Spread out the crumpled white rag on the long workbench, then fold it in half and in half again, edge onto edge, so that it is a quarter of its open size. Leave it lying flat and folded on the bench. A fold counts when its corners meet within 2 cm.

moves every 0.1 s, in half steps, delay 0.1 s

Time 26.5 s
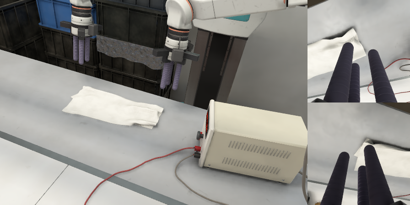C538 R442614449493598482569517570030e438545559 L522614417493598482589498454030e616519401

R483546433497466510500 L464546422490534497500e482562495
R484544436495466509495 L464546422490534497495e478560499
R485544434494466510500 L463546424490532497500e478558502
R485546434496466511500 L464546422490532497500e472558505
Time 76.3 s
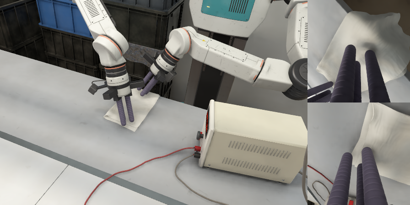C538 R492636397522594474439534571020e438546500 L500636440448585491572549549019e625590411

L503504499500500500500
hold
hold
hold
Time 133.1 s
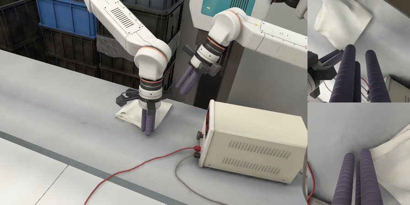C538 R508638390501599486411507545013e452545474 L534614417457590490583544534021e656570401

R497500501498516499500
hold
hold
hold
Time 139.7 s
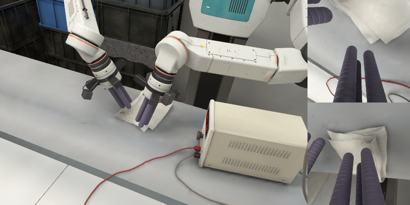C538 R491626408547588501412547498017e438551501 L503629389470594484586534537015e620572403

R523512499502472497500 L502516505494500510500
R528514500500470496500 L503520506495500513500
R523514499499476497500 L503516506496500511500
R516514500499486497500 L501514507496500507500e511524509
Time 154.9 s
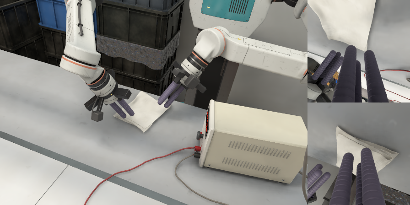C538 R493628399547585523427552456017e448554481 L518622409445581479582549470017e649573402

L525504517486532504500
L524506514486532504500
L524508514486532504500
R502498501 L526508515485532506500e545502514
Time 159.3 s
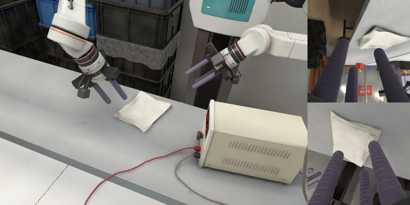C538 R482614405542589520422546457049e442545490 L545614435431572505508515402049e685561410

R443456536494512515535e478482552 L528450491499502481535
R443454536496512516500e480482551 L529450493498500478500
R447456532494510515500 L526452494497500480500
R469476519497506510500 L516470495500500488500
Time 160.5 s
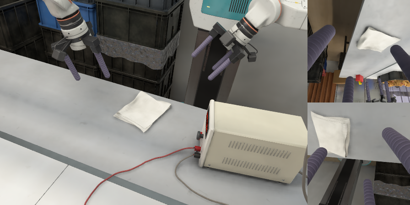C538 R465601415530595510412531465100e436539507 L553599433447585505511512401100e682544406

hold
hold
R516508509502514505492
R529516514506528510484
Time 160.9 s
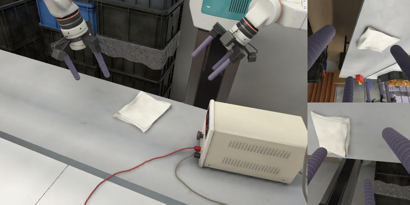C538 R465601415529595510411531466100e436539507 L553599433447585505511512401100e683544406

R532518516507534511500
R533516514506534510488
R532518516506534510500
R532518516506534510492
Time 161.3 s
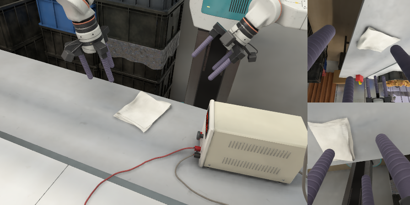C538 R472605418524597508403524492077e435538509 L554599433447585505511512401100e683544406

R532518516504534509500
R532516516504532509492
R532516516504532509500
R533518514504534509492e501504494
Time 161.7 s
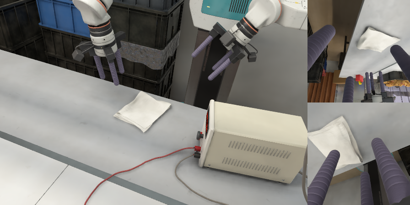C538 R479610422518598506403517518061e435537510 L553599433447585505511512401100e683544406

R533518514502534508500e502506492
R531518515502534508492e501502494
R531516515502536508500e501496494
R532518516502534508492e503500486
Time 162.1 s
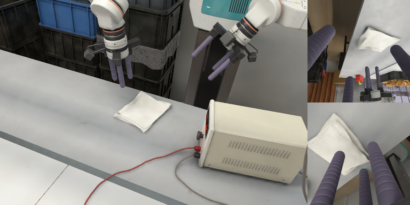C538 R485614425513599504410510543045e435537510 L553599433447585505511512401100e682544406

R532518516501534510500
R532518516500534509493
R532518516501534507500
R532516516501536507492
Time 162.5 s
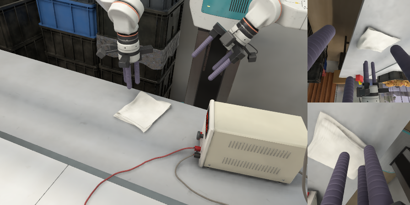C538 R492619428507600502424504565030e435537508 L554599433447585505511512401100e683543406

R531516515498536508500
R531518515498534508495
R529522514499528506500
R525526512500522504500e504512481
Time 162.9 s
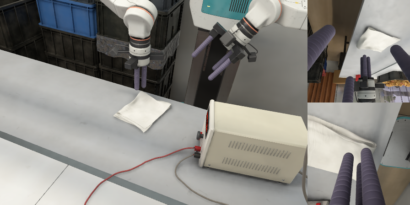C538 R499623431501600500444501583017e436536504 L554599433447585505511512401100e682543406

R519532511499514502500 Le500510500
R516536509
R509532508
R504524505
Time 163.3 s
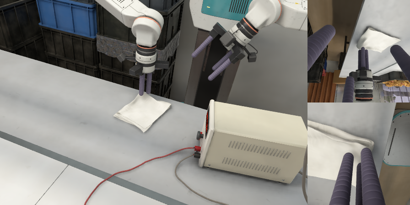C538 R503631432500600500451500587017e437539501 L554599433447585505511512401100e683545406

R502520504
R502516504
R502516505
R502516505
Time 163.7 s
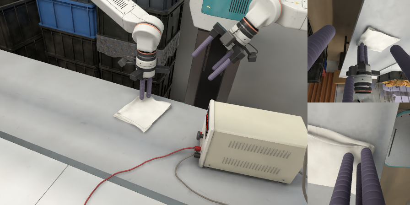C538 R503635433500600500451500587017e438541500 L554599433447585505511512401100e683545406

R502510504
hold
hold
R499488502
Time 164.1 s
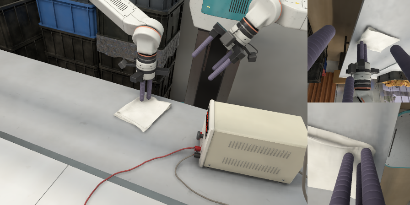C538 R503637433500600500451500587017e438542500 L554599433447585505511512401100e683545406

R499478502
R502472501
R502470501
R491460500
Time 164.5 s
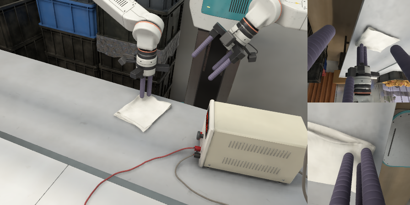C538 R503633434500600500451500587017e437540500 L554599433447585505511512401100e683545406

R482450499
R469438498e494480527
R457432499500500500526e490482538
R442436501e490484545
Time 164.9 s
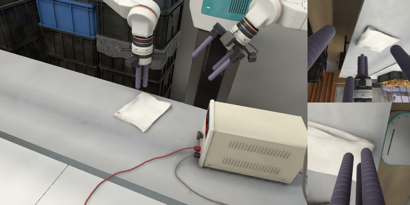C538 R498621433500600499451501587017e436536505 L554599433447585505511512401100e683545406

R428446501502500501540e490488545
R418454502502500501533e492494551
R414456502500500500540e494496552
R414456502500500500529e494502547
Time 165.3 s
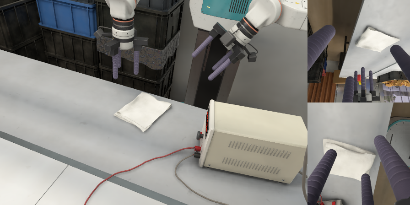C538 R481610433501600500451501587077e434533517 L554600433447585505511512401100e683545406

R421458501
R452476503
hold
R502498501501500503500
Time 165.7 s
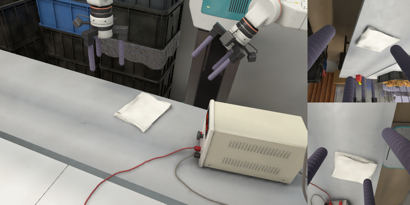C538 R468603434501600499451501587100e433533526 L553599433447585505511512401100e683545406

hold
hold
hold
hold
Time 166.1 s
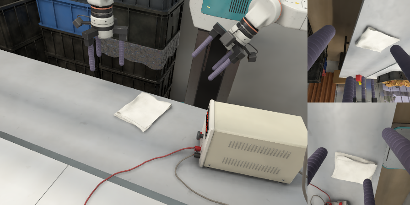C538 R468603434500600500451500587100e433533526 L553599433447585505511512401100e683545406

hold
hold
hold
hold
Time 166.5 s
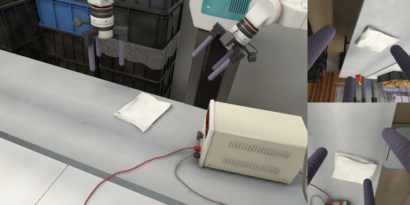C538 R468603434500600500451500587100e433533526 L553599433447585505511512401100e682545406

hold
hold
hold
hold
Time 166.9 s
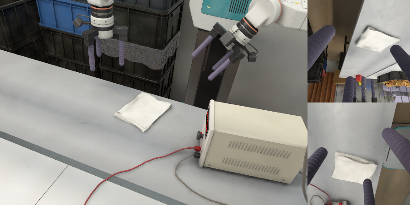C538 R468603434500600500451500587100e433533526 L553599433447585505511512401100e682545406

done
